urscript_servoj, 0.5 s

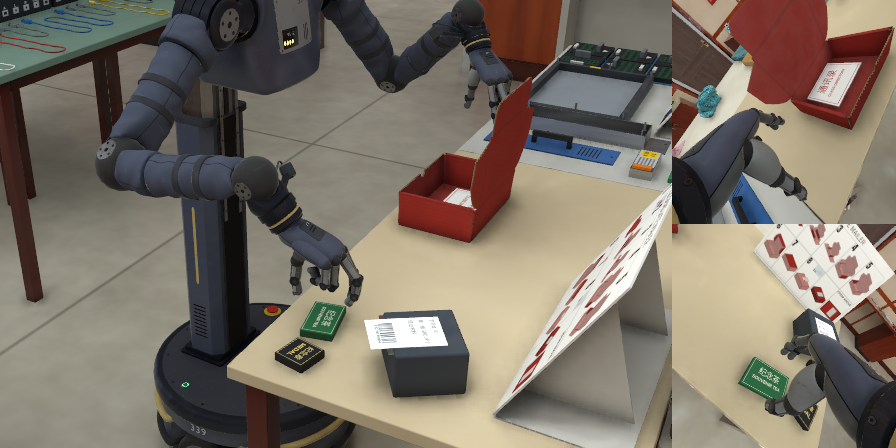R joints -4 52 15 98 65 -66 -18, 480 -479 864, 2 0 -100, 97 25 2, 74, tips 15 3 124, 24 91 125, 6 91 125, -10 40 66, -22 39 60. L joints 14 33 2 126 50 -96 -5, 460 256 942, 0 0 -100, -86 51 0, 96, tips 15 12 123, 24 -106 124, 6 -106 125, -10 -40 66, -21 -39 60. Torso joints 700. Base. Camera 1098 -1535 1624, -44 77 -46, 87 50 1
servoj([-0.0725, 0.9149, 0.2605, 1.7089, 1.1295, -1.1558, -0.3226]) # right
rq_move(59) # right
set_thumb([0.015, 0.003, 0.124]) # right
set_index([0.024, 0.091, 0.125]) # right
set_middle([0.006, 0.091, 0.125]) # right
set_ring([-0.010, 0.040, 0.066]) # right
set_little([-0.022, 0.039, 0.060]) # right
servoj([0.2412, 0.5801, 0.0288, 2.1906, 0.8677, -1.6737, -0.0855]) # left
rq_move(0) # left
set_thumb([0.015, 0.012, 0.123]) # left
set_index([0.024, -0.106, 0.124]) # left
set_middle([0.006, -0.106, 0.125]) # left
set_ring([-0.010, -0.040, 0.066]) # left
set_little([-0.021, -0.039, 0.060]) # left
set_torso([0.700])
set_base([0.000, 0.000, 0.0000])

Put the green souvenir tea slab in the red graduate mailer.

servoj([-0.0829, 0.8541, 0.2108, 1.6342, 1.0971, -1.0673, -0.3921]) # right
set_thumb([0.015, 0.002, 0.125]) # right
set_index([0.024, 0.091, 0.126]) # right
set_middle([0.006, 0.092, 0.125]) # right
set_ring([-0.010, 0.040, 0.065]) # right
set_little([-0.021, 0.039, 0.060]) # right
servoj([0.2402, 0.5804, 0.0299, 2.1908, 0.8683, -1.6733, -0.0861]) # left
set_base([0.000, 0.000, -0.0003])
